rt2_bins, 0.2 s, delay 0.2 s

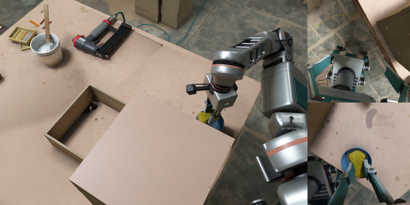R 320 -487 130, 0 0 -100, 7 -100 0, 25. L 427 -53 208, -6 0 -100, 1 -100 0, 144. Camera 613 -97 945, -12 -51 -85, -97 24 0

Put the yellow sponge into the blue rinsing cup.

0 128 128 128 128 127 129 212 128 128 128 128 128 128 0
